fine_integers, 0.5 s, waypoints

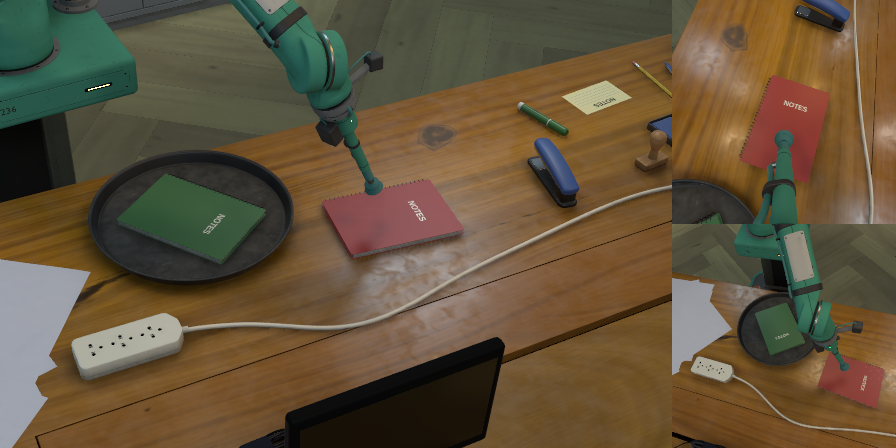R 641 431 80, 0 40 -92, 95 29 12, 40. Camera 1750 -346 1148, -64 41 -65, 51 86 4
64141,43063,7991,-16800,-23193,-4806,4000

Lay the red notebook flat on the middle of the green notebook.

65131,44858,7058,-16874,-23330,-4453,4000
